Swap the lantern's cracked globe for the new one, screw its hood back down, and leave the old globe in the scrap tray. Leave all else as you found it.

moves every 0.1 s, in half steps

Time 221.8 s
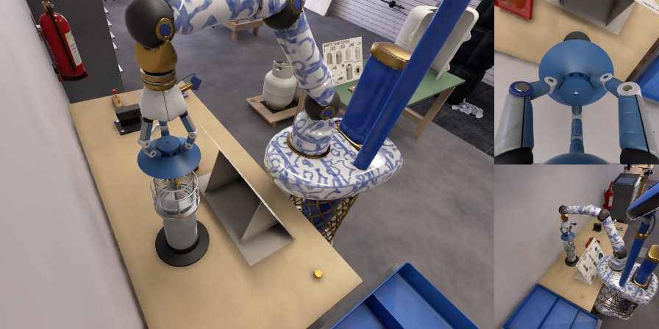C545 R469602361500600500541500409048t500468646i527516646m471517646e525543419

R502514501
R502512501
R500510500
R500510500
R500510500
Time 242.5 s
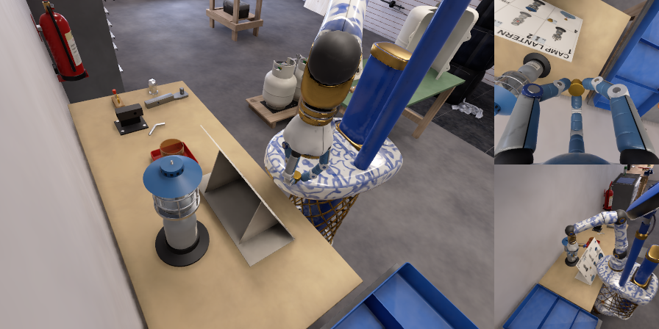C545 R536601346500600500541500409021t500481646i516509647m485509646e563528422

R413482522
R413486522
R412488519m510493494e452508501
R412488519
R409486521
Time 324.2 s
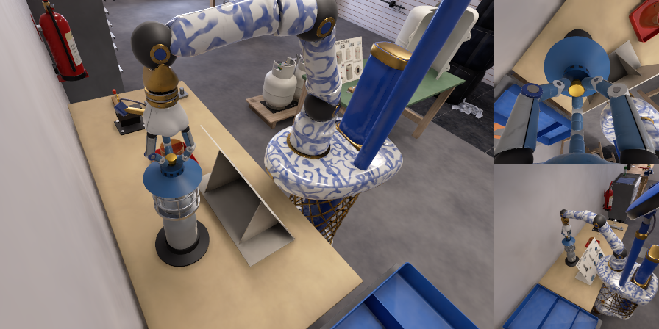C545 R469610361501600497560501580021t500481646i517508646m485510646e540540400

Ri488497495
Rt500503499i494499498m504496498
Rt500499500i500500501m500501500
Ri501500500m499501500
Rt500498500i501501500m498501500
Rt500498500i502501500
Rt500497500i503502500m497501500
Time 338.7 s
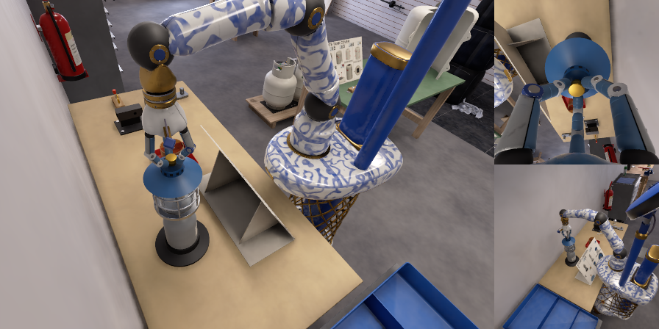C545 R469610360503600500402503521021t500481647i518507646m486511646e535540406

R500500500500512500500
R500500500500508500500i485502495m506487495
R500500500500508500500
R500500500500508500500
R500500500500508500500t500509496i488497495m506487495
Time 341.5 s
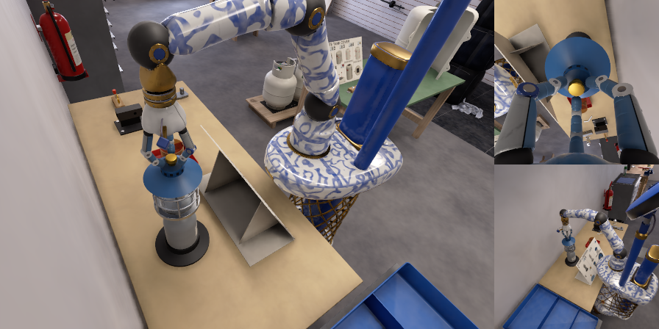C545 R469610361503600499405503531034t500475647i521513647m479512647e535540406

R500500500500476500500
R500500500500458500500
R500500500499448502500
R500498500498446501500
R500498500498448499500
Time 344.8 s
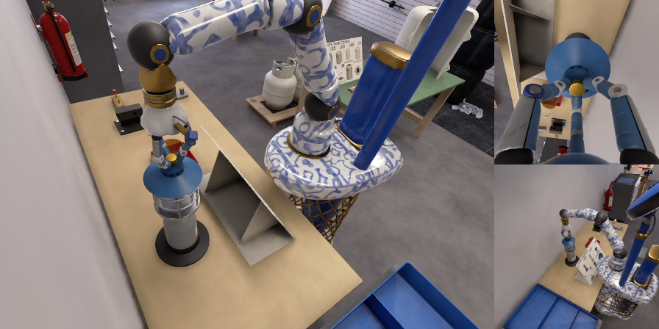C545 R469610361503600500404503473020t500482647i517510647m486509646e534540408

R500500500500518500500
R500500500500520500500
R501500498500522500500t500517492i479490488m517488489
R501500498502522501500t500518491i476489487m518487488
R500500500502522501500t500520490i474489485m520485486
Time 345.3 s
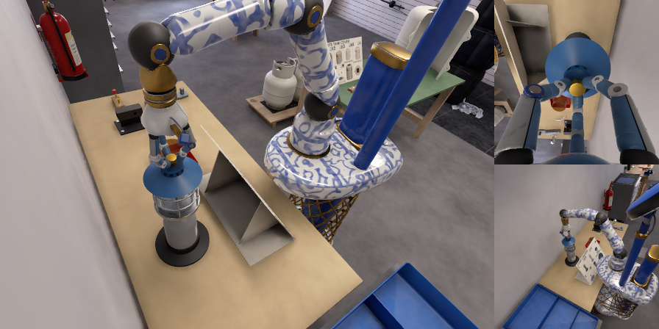C545 R469610361503600500400503493020t500482647i518508647m487511646e534540407

R500500500500522500500m520484486
R500498500500522500500m519483486
R500498500500522500500i473490485m518482486
R501500498500516500500
R500500500500510500500i472492485m517481486
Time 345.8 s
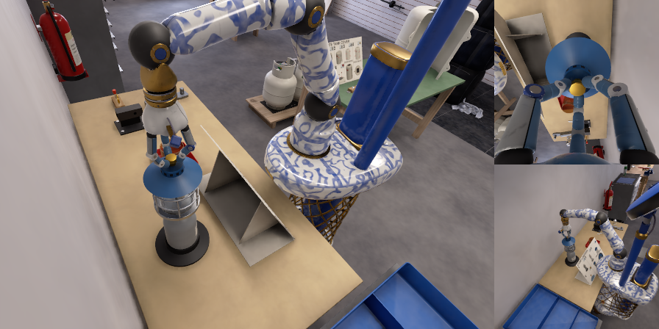C545 R470610361503600499400503509020t500482647i519507647m488511646e535540407

R500498500500508500500
R500498500500510500500
R500500500500510500500i472493485m516480486
R500500500502508501500
R500498500502508501500
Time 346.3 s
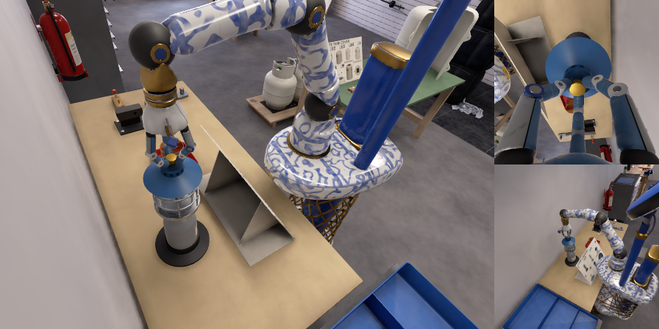C545 R470610361503600500401503516020t500482647i518507647m488511646e535540407

R500500500500500500500i471494485m516479486
R500500500498496499500
hold
Ri471494484m515478485
hold
Rt501513494i482493491m512487491
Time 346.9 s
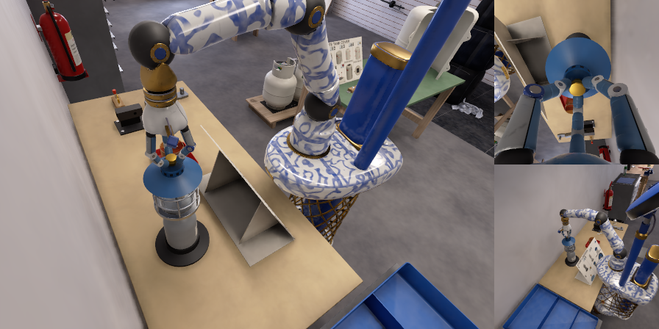C545 R470610361503600499401503514020t500482647i518508647m487510646e535540407

Rt500503499i495499499m503497499
Rt500499500i501500500m500501500
Rt500499500i501501500m499500500
Rt500498500i501501500m498500500
Rt500498500i501502500m498500500
Rt500495500i503504500m493502500
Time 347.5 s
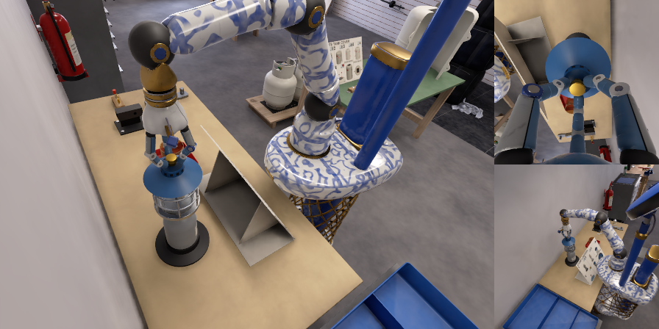C545 R470610361503600499401503515026t500479647i521509647m485512647e535540407

Rm493501500
Rt500497499i501502499
Rm497499500
Ri499500500
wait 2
R500494500t500496500i503503500m496502500
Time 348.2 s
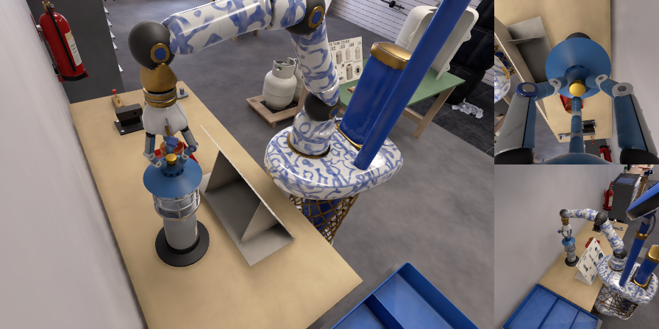C545 R470610361503600499401503515034t500475646i522512647m479512647e535540407

R500488500t500490500i508505500m491505500
R500482500t500485500i513508500m487508500
R501478498t500486500i513507500m487507500
R500474500m491505500
R500470500
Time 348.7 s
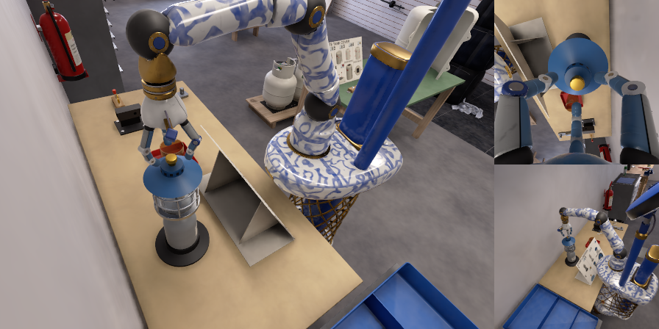C545 R470605361503600499401503515066t500459646i536520647m465520647e535540407

R502464501
R501458502
R502454507502500501500
R504454516
R508456529
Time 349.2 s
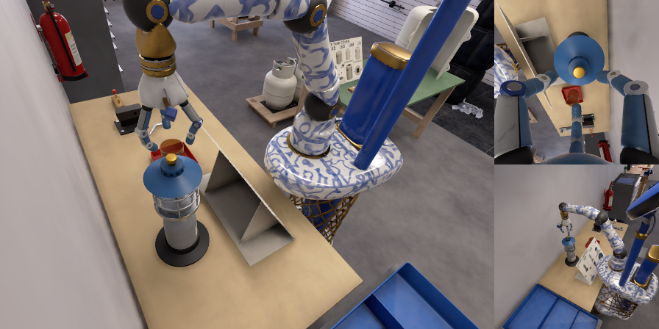C545 R470594362502600499401502515070t500457646i537521647m463521647e536539408

R512462545500500500500
R515474558
R517486567
R518492571502500501500
R517494573
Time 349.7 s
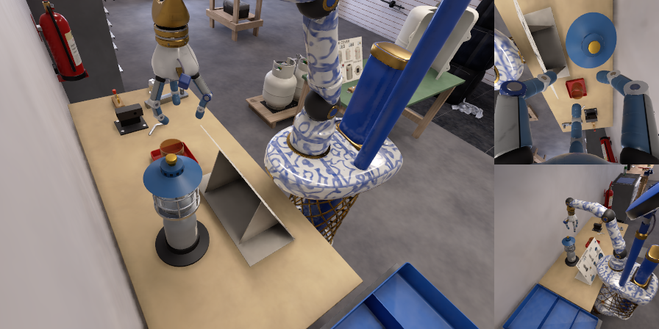C545 R474588378502600499401502515070t500457646i537521647m463521647e545533417

R518494571
R518492569
R520492570502502501500
R521494568
R518496563502500501500
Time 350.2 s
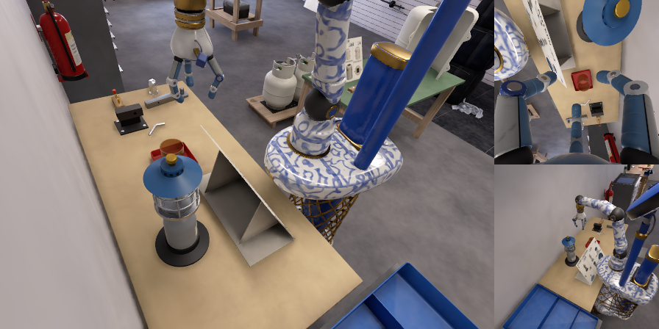C545 R479587395501600500401501516070t500457646i537521647m463521647e555528425

R515496560
R514494556
R513494549
R512494541
R509496536
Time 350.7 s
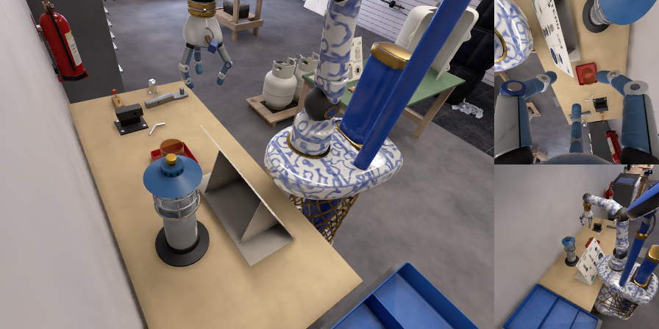C545 R483585411501600500401501516070t500457646i537521647m463521647e562527430

R505498526
R504498522
R503498518
R505496514
R505496514
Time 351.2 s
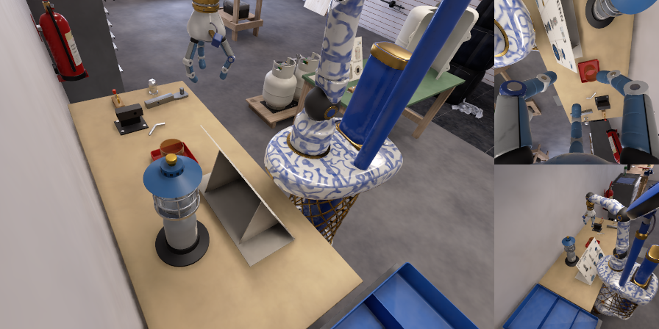C545 R484584417501600500401501516070t500457646i537521647m463521647e564527431

R505498514
R505498514
R503498513
hold
R501500502
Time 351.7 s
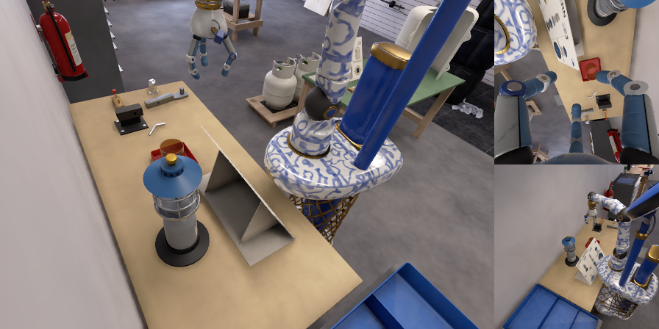C545 R485584420501600500401501516070t500457646i537521647m463521647e565527432

hold
hold
R500500500499500502500
hold
hold
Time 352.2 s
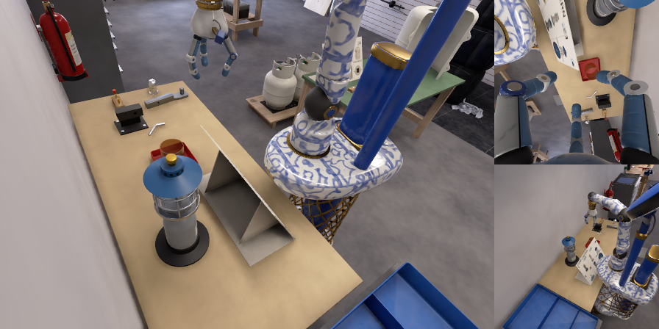C545 R485584420500600500401500516070t500457646i537521647m463521647e566526432

hold
hold
hold
hold
hold
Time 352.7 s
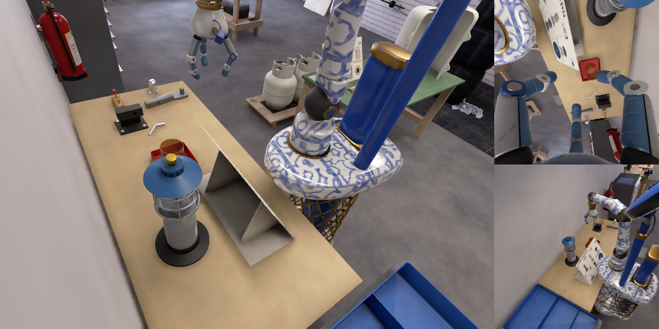C545 R485584420500600500401500516070t500457646i537521647m463521647e566526432

hold
hold
hold
hold
hold
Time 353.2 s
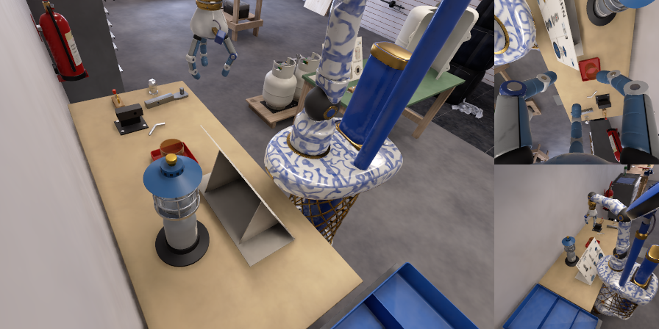C545 R485584420500600500401500516070t500457646i537521647m463521647e566526432

done
